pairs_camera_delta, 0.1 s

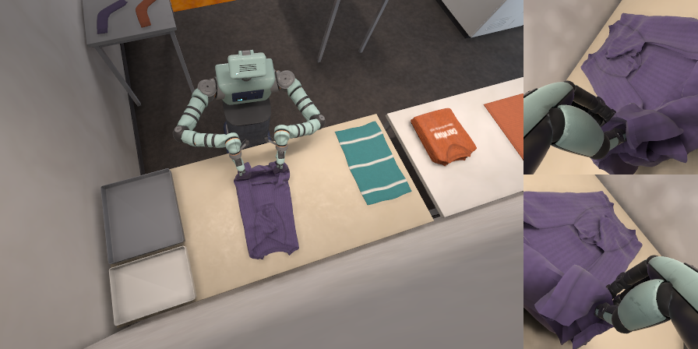R -111 -22 1371, -4 31 95, 30 91 -29, 0, tips 15 37 103, 18 50 106, 2 48 106. L 93 -58 1390, -3 31 95, -9 -95 31, 0, tips 16 -37 102, 19 -51 106, 4 -48 105. Base. Camera 1430, 3 -34 -94

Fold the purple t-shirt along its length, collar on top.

R: position x=-3 y=-11 z=+13 rotation rx=+1.1 ry=-0.1 rz=+0.1 grip=+1 thumb thumb_x=+3 thumb_y=+29 thumb_z=-17 index index_x=-3 index_y=-25 index_z=-13 middle middle_x=+2 middle_y=-13 middle_z=-6 | L: position x=-3 y=-12 z=+13 rotation rx=+1.1 ry=-0.1 rz=+0.1 thumb thumb_x=+2 thumb_y=-28 thumb_z=-17 index index_x=-3 index_y=+23 index_z=-12 middle middle_x=-1 middle_y=+10 middle_z=-5 | base forward=+0 left=+0 turn_left=+0.0
